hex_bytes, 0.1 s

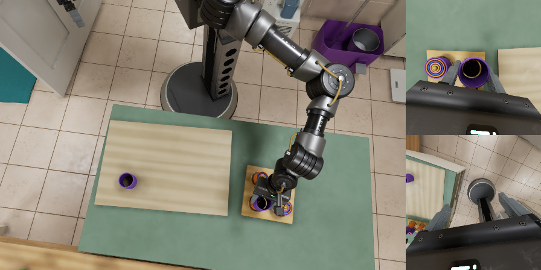R -364 673 591, 0 100 0, -41 0 91, 110. L 239 981 38, -14 92 -37, -94 0 35, 56. Camera 1101, 3 96 28, 100 -3 0

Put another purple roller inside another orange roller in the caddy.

8008008008008008000007D67FE854800800800919
